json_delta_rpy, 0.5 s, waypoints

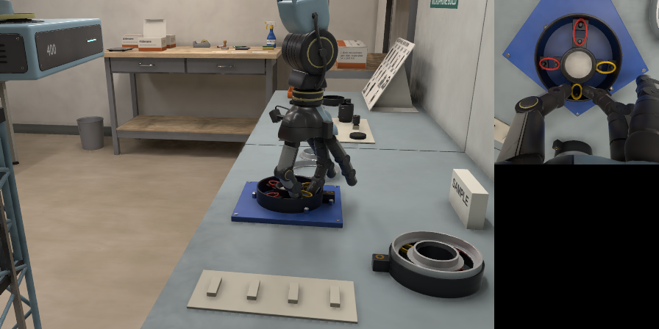R 603 75 54, 0 0 -100, 80 59 0, 17, tips 0 -21 176, 30 110 169, 0 20 178, -30 110 168. Base. Camera 489 -826 413, 0 95 -32, 100 0 -1

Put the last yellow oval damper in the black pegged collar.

{"arm": {"position": {"x": -0.1, "y": 0.1, "z": -6.4}, "rotation": {"roll": 0.0, "pitch": 0.0, "yaw": -0.5}, "grip": 0.01, "thumb": {"thumb_x": 0.0, "thumb_y": 3.6, "thumb_z": -1.0}, "middle": {"middle_x": 0.0, "middle_y": -4.4, "middle_z": -1.6}, "ring": {"ring_x": 0.0, "ring_y": -0.1, "ring_z": 0.1}}}
